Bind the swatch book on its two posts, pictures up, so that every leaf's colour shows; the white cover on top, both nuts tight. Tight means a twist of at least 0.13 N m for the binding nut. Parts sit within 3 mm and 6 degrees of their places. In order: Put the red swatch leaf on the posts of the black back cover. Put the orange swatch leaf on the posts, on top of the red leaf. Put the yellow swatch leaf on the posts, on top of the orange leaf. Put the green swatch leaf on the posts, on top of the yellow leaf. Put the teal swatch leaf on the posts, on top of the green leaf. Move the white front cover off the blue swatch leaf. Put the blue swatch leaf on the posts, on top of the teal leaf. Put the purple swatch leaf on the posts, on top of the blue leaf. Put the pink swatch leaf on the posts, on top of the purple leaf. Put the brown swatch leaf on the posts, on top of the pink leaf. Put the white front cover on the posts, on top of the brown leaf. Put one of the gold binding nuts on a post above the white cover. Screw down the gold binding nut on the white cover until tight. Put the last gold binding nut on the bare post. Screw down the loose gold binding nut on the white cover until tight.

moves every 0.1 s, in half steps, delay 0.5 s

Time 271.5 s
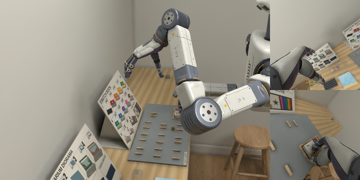C525 R565741683501600500456500590021t514529624i524565626m507565625r490540565l478540558e661689668 L503616531500600500598500480096t515512623i521394624m504394625r487393622l472396602e542626469

R500498502498434502500
R502498502498440502500
R501498506500446500500
R501498508500454500500
R499498508500460500500
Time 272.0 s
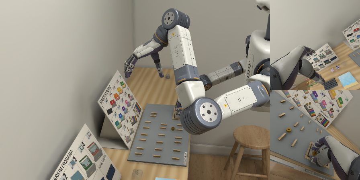C525 R565741682501600501401501514021t514529624i524565626m507565625r490540566l479539559e661656697 L503616531500600500598500480096t515512623i521394624m504394625r487393622l472396602e542626469

R500500504500462500500
R500500500498460500500
R500500498498458500500
R500500500500444500500
R500500500500420502500
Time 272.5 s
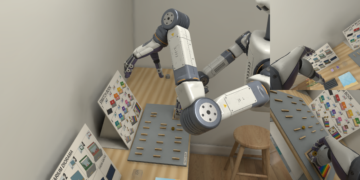C525 R566741683501600501405501468021t514529624i524565626m507565625r490540566l479539559e650641705 L503616531500600500598500480096t515512623i521394624m504394625r487393622l472396602e542626469

R498498502498398502500
R498498502498386500500
R498500502500380500500
R498500502502376500500
R498500502502376498500
